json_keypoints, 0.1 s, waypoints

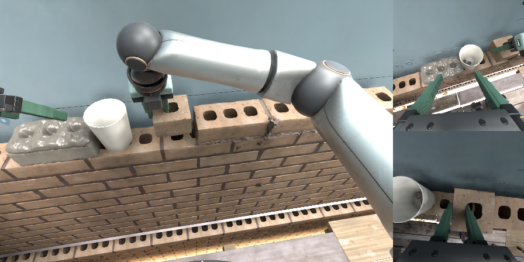R 495 30 1010, 35 1 -94, 3 -100 0, 27. L 413 235 1115, 56 -13 -82, -21 -98 1, 80. Camera 117 -11 1375, 64 -10 -77, -15 -99 0
{"right": {"points": [453.0, 28.9, 1122.0, 494.2, 53.4, 1009.6, 495.4, 6.7, 1009.5]}, "left": {"points": [346.3, 250.1, 1213.6, 402.9, 186.1, 1115.5, 424.0, 283.8, 1114.9]}}

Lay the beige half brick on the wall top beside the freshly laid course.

{"right": {"points": [452.3, 28.7, 1104.2, 493.6, 39.5, 991.6, 493.8, 19.2, 991.5]}, "left": {"points": [345.2, 250.1, 1213.3, 401.8, 186.1, 1115.3, 422.9, 283.8, 1114.7]}}
